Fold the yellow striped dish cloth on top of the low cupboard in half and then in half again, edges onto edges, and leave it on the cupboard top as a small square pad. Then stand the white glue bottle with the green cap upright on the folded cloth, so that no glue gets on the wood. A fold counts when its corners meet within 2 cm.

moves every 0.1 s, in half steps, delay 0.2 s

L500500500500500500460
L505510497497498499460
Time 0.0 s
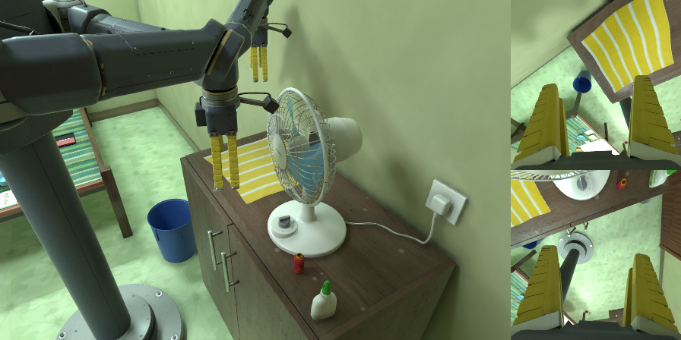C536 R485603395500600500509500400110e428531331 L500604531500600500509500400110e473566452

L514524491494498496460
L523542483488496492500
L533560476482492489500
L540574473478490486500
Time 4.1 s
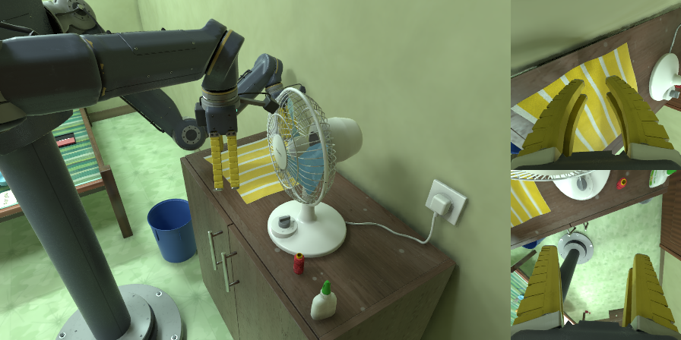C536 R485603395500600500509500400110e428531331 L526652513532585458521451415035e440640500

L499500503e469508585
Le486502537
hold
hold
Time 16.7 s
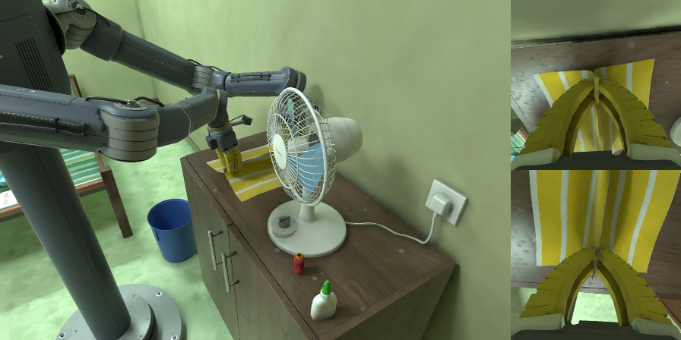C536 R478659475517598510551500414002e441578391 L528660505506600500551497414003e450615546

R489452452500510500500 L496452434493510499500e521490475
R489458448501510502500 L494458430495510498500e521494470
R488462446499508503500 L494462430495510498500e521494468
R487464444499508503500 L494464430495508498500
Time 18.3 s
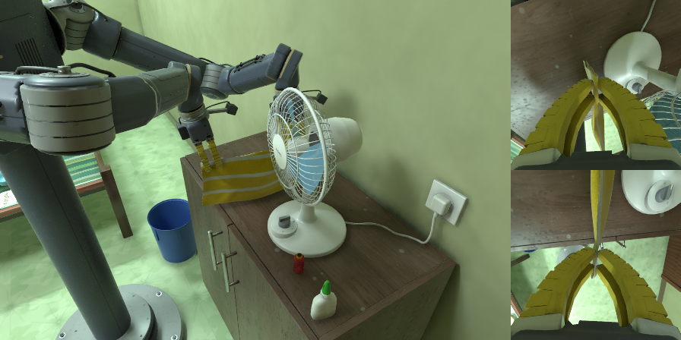C536 R470631439518598506532500405002e440550354 L524632457511598484531482407003e464607525

hold
hold
hold
hold
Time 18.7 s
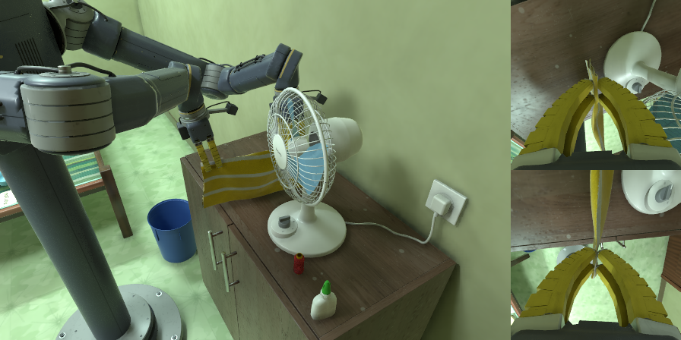C536 R470631439518598506532500405002e440550354 L524632457511598484531481407003e464608525

hold
hold
hold
hold
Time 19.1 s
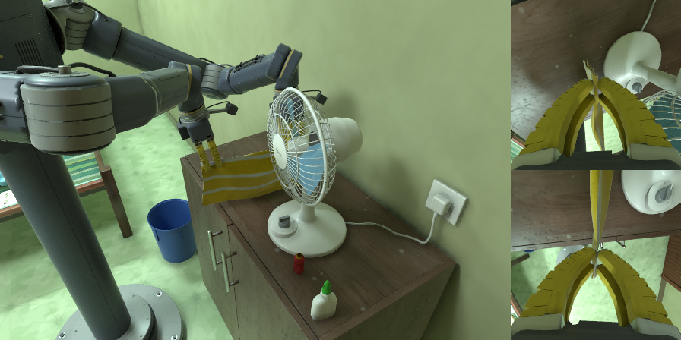C536 R470631439518598506532500405002e440550354 L524632457511598484531481407003e464608525

hold
hold
hold
hold
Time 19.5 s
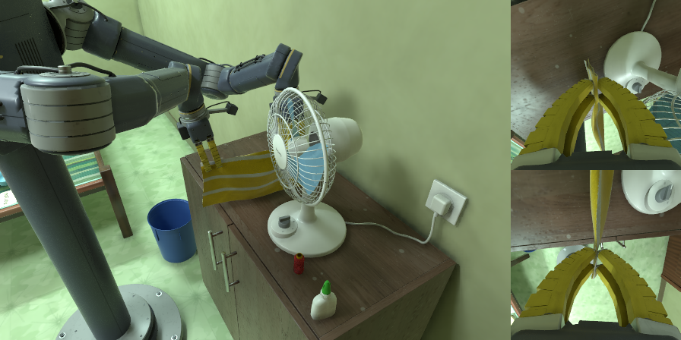C536 R470631439518598506532500405002e440550354 L524632457511598484531481407003e464608525

hold
hold
hold
hold
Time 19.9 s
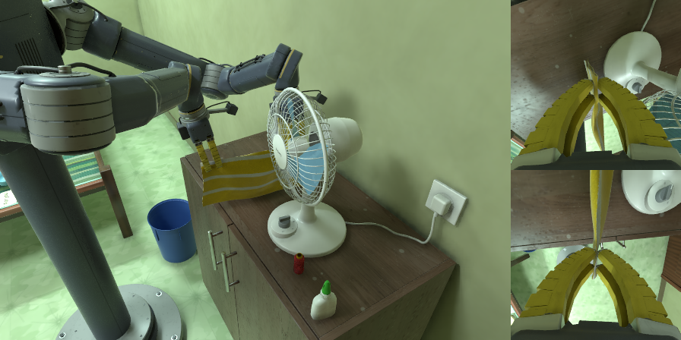C536 R470631439518598506532500405002e440550354 L524632457511598484531481407003e464608525

hold
hold
hold
hold
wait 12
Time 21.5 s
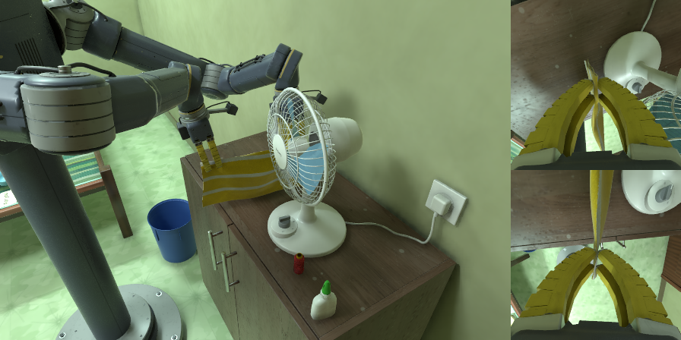C536 R470631439518598506532500405002e440550354 L524632457511598484531481407003e464608525

hold
hold
R495508513 L497508512
R490518527 L493518528503500501500
R487530539 L489528543505500502500e483514525
